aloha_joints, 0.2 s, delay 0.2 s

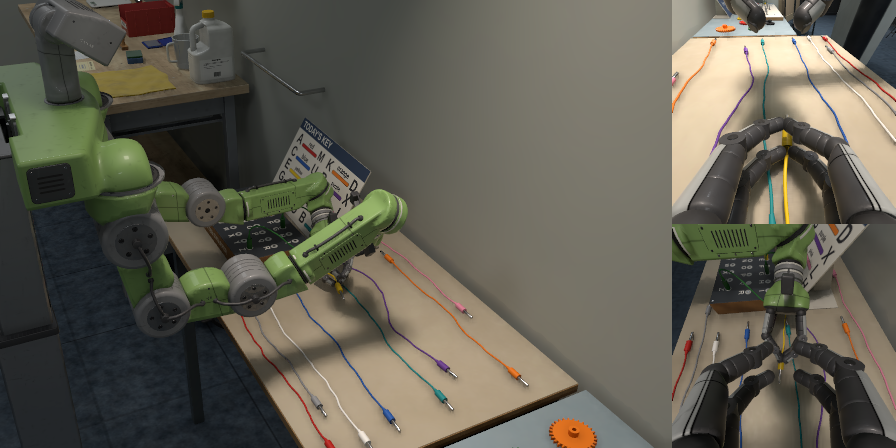R joints 3 11 65 41 99 -137 71, 591 -52 160, 6 70 -72, 100 -7 1, 21, tips 18 -19 147, 18 18 147, -18 18 146, -18 -19 146. L joints 1 26 37 27 100 -123 37, 593 -3 46, -15 -83 -53, -99 17 1, 0, tips 18 4 146, 18 -6 147, -18 -4 146, -18 13 147. Torso joints 626. Base. Camera -111 -1356 1051, 40 78 -49, 89 -45 1
[0.015, 0.460, 0.646, 0.469, 1.743, -2.147, 0.649, 0.00, 0.018, 0.004, 0.146, 0.018, -0.006, 0.147, -0.018, -0.004, 0.146, -0.018, 0.013, 0.147, 0.060, 0.189, 1.127, 0.712, 1.726, -2.394, 1.236, 0.17, 0.018, -0.019, 0.147, 0.018, 0.018, 0.147, -0.018, 0.018, 0.146, -0.018, -0.019, 0.146, 0.626, 0.000, 0.000, 0.000]

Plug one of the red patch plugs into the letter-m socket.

[-0.106, 0.710, 0.602, 0.404, 1.419, -2.244, 0.739, 0.00, 0.018, -0.010, 0.139, 0.018, 0.016, 0.135, -0.018, 0.016, 0.135, -0.018, -0.011, 0.135, 0.047, -0.275, 1.284, 1.018, 1.734, -2.283, 1.222, 0.17, 0.018, -0.019, 0.147, 0.018, 0.019, 0.147, -0.018, 0.018, 0.146, -0.018, -0.020, 0.147, 0.626, 0.000, 0.000, 0.000]
